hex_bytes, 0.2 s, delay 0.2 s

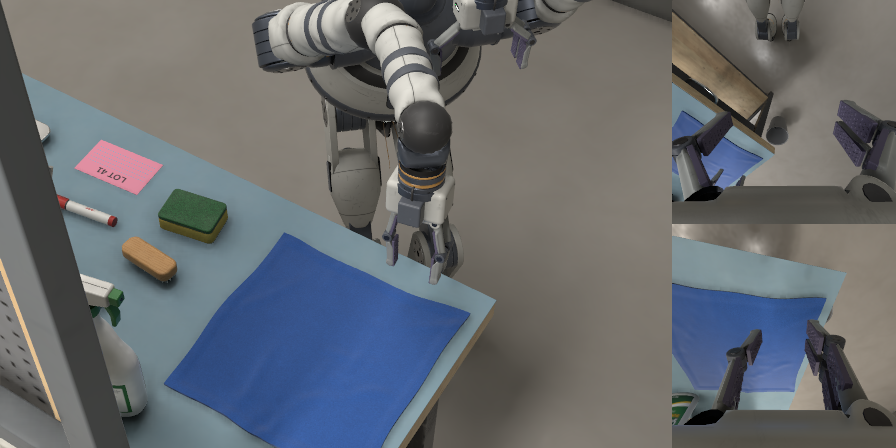R 110 1239 991, -1 99 -16, 92 -5 -38, 56. L 213 1140 1290, 0 100 0, 98 0 22, 120. Camera 2233, 0 76 65, 100 0 0

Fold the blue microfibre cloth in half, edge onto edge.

8368D18F37F87E685A887800800800800800800000
